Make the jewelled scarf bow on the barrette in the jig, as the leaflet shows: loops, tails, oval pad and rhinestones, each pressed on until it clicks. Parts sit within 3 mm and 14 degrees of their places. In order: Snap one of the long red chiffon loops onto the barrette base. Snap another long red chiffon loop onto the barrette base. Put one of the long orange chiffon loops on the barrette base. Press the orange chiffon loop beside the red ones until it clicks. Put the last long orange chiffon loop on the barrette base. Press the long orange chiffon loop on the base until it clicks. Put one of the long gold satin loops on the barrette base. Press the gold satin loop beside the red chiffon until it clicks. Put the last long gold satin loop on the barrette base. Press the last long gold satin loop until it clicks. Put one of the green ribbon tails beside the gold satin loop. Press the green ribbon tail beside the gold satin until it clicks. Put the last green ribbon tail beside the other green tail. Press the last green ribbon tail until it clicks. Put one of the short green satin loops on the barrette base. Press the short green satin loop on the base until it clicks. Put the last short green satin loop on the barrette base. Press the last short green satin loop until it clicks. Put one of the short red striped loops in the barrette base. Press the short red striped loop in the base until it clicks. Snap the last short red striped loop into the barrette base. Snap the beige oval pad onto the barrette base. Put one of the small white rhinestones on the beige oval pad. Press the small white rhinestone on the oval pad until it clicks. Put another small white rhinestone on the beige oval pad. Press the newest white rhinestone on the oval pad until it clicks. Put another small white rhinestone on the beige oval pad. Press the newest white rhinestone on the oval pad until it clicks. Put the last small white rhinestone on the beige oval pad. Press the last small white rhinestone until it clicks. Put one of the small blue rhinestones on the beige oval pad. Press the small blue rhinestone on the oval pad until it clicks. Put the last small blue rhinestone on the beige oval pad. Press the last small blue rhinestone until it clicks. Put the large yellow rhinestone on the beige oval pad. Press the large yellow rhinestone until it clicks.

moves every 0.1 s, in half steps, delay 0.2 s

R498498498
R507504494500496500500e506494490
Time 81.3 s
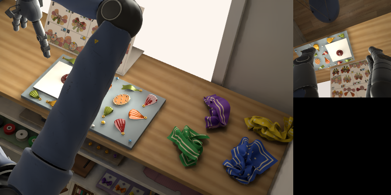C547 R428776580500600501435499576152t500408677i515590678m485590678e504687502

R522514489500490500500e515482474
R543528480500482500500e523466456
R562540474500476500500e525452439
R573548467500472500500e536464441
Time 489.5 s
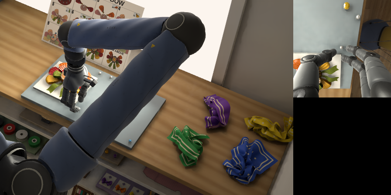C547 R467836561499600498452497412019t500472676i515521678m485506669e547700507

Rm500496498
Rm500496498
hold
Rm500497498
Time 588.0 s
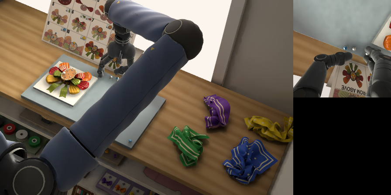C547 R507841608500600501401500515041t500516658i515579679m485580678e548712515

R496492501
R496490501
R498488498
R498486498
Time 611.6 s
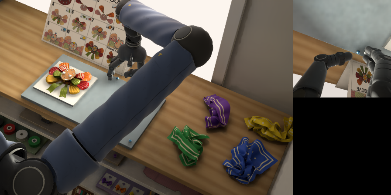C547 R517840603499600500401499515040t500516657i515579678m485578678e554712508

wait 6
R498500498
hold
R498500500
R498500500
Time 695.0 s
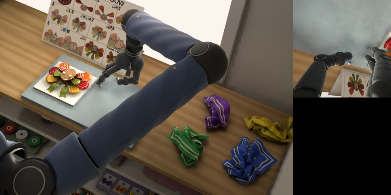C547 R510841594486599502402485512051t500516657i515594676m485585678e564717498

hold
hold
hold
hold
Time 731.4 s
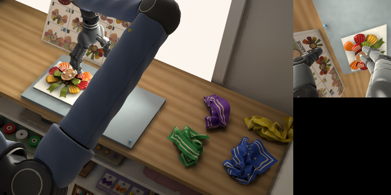C547 R478823606501600502425502434119t500428677i515570678m485571678e531694517

R516490451500506500500
R518494445500508500500e533494464
R521496438498508500500
R523498436498510500500
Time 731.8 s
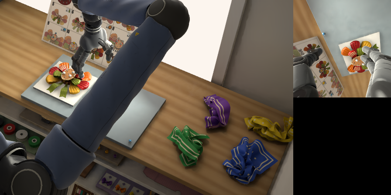C547 R481821597501600502423502437120t500428677i515570678m485571678e538692509

R522500434500512500500
R524504431500514498500
R525506427498514498500e539504454
R527508426498514500500
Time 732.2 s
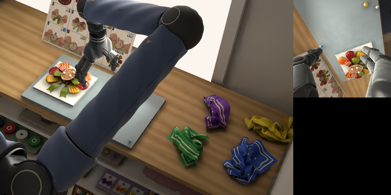C547 R487821583501600503418503443120t500428677i515570678m485571678e547692499

R527508426498514500500
R525512429498514500500e541510452
R522514432498514500500
R521518436498512500500
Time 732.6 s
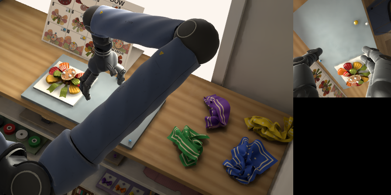C547 R493824567502600502412502452120t500428677i515570678m485571678e557693487

R520522442500510498500
R515524449500508498500
R513524456498506500500e523516474
R511524465498506500500
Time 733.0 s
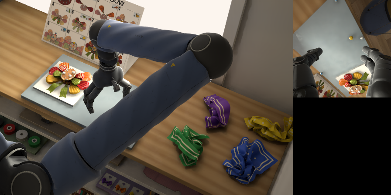C547 R498828554502600502408503460120t500428677i515570678m485571678e564697479

R508524474
R504522483
R502518489
R499512494
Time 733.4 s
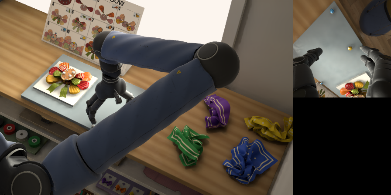C547 R501834547502600501407502463120t500428677i515570678m485571678e567700477

R497506497
R498502498
hold
hold
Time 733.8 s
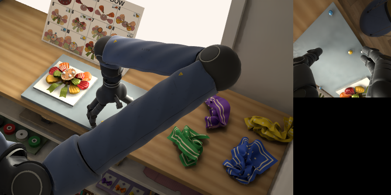C547 R501837546502600501407502463120t500428677i515570678m485571678e567701477

hold
R498500500
R498504500
R496506501
R496506499
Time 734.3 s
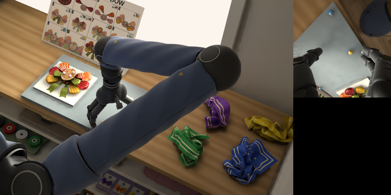C547 R501838546502600501407502463120t500428677i515570678m485571678e568702478

R498504498
R498502500
R498500500
R498500500
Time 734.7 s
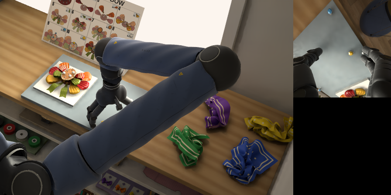C547 R501839546502600501407502463120t500428677i515570678m485571678e568703478

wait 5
R496498499
hold
R496498499
hold
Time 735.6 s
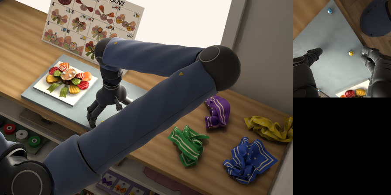C547 R501840547502600501407502463120t500428677i515570678m485571678e568703479

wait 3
R496500499
R496502499
R498502498
R498502498
R498502498
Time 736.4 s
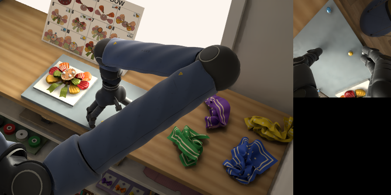C547 R501840547502600501407502463120t500428677i515570678m485571678e568703479

R498504498
hold
Rm500500501
R498502500
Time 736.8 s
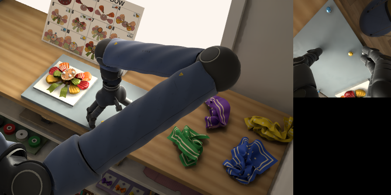C547 R500840546501600501407501463119t500428677i515570678m485571678e568704479

hold
Ri500501500
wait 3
R498498498
R498496498
R496494499m500499500
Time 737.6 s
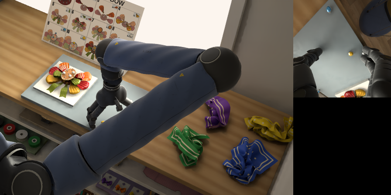C547 R501840547501600501407501463120t500428677i515571678m485571678e568704479

R496492499
R498492498i500500501e498494498
R498494500
hold
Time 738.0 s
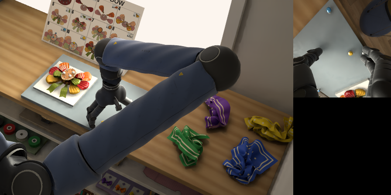C547 R500840546502600501407502463120t500428677i515571678m485570678e568703479

hold
R498496498
Ri500499499m500500499
hold
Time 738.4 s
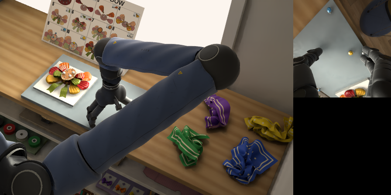C547 R500839547502600501407502463120t500428677i515571679m485570678e567702479

Rm500501499
Rm500501500
Rm500501500
Ri500501500
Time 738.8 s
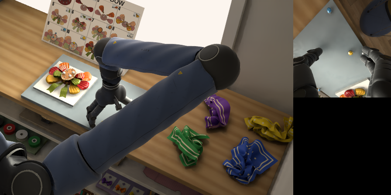C547 R500839547502600501407502463119t500428677i515570678m485570678e567702479

hold
hold
Rm500500501
hold
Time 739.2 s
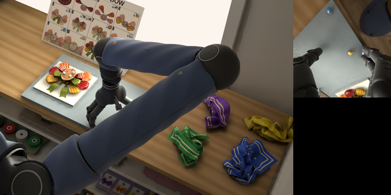C547 R500839547502600501407502463120t500428677i515570678m485571678e567702479

hold
hold
hold
hold
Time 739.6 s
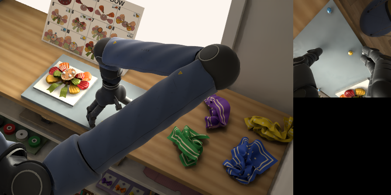C547 R500839547502600501407502463120t500428677i515570678m485571678e567702479

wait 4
Rm500499499
hold
hold
R498496498
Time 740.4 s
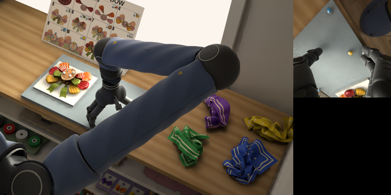C547 R500839547502600501407502463119t500428677i515570678m485570678e567702479

R498494500m500501500
R496490501
R495486503
R493482506
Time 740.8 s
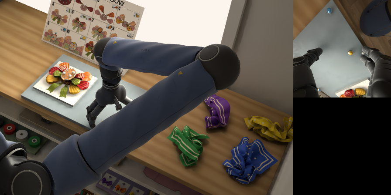C547 R501839547502600501407502463119t500428677i515571678m485570678e567702479

R493480508
R490480512m500500501
R489480517
R486480521
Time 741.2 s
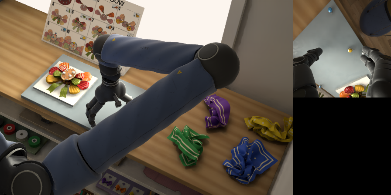C547 R500835548502600501407502463120t500428677i515571678m485570678e566700479

R485478524
R484478528e483488516
R482480531
R480482529
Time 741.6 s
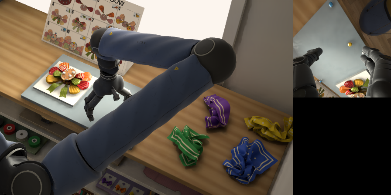C547 R497831553502600501407502463120t500428677i515571678m485571679e562697482

R482486529
R484488528
R482488531m500500499
R481486533
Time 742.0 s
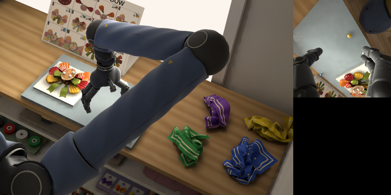C547 R494828560502600501407502463120t500428677i515571678m485571679e558696487

R480486531i500501501e480494523
R480488531
R480490531500498500500
R481492533
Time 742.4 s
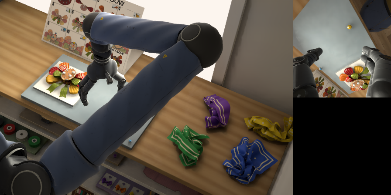C547 R491826567502600501407502463120t500428677i515571678m485570678e554694492

R483492533i500499500
R483492533502500500500i500499499
R483494533
R483494533i500499499e480500523
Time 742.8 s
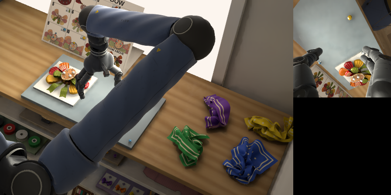C547 R487825574502600501407502462120t500428677i515571679m485570678e550694498

R481494533500498500500m500501501
R480494531
R480494531
R481494533i500501500m500499500
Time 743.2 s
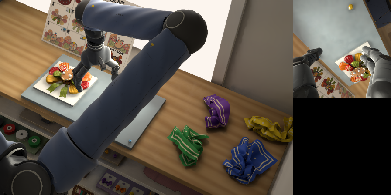C547 R483824581502600501408502462120t500428677i515570678m485571678e545694503

R480496531
R478496531
R480498531
R481500533502498500500e477504526
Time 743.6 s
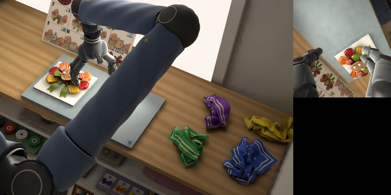C547 R480823588502600501408502462120t500428677i515570678m485571678e540694509

R480500531
R481498533
R482500531
R483502533
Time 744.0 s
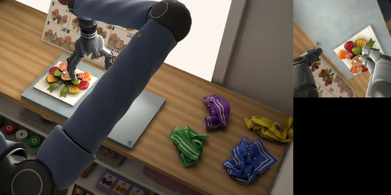C547 R476824595502600501408502461120t500428677i515570678m485571678e535695514

R480504531
R480504529
R483504526
R485504524m500499499
